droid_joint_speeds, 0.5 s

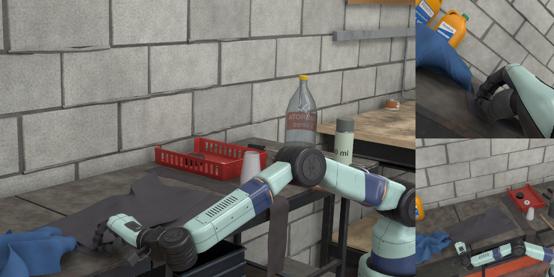R joints -23 69 10 44 76 -71 -67, 834 176 926, 58 -50 -64, 49 -42 76, 0, tips 16 41 123, 23 53 125, 7 54 125, -10 43 56, -22 42 51. Camera 687 1647 1524, -7 -97 -22, -100 7 2

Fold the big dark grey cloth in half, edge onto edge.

[-0.01, 0.02, 0.00, -0.04, 0.01, -0.01, -0.02, 1.00, 0.000, 0.000, 0.000, 0.000, 0.000, 0.000, 0.000, 0.000, 0.000, 0.000, 0.000, 0.000, 0.000, 0.000, 0.000]
